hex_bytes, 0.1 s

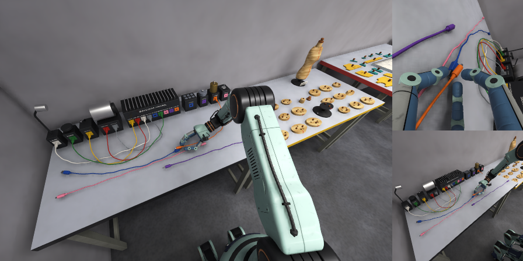R -65 647 481, -83 42 -37, -55 -45 71, 21, tips 0 -25 147, 13 8 147, -14 7 147. Base. Camera 681, 0 75 67, 100 0 0

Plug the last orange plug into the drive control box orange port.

800800800800800800DB080082380882280A8098197F4800800800800
